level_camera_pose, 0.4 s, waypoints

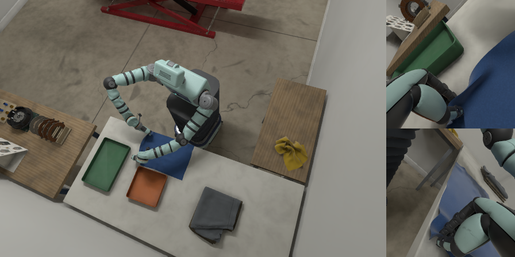R -497 1568 572, 3 100 -3, 83 -4 -55, 0, tips 13 23 104, 17 34 102, 4 34 103. L -566 1567 369, 2 100 0, 99 -2 -16, 0, tips 12 -27 104, 17 -39 104, 4 -38 105. Base. Camera 1580, -9 93 36, 99 10 0
R376892393503600497583496445000t500500500i500500500m500500500 L358892342502600500599498484000t500500500i500500500m500500500 B500500500

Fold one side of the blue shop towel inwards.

R376891393504600497583495445000t504533485i497484489m501493495 L359891342502600500599498484000t505465482i498520488m501511492
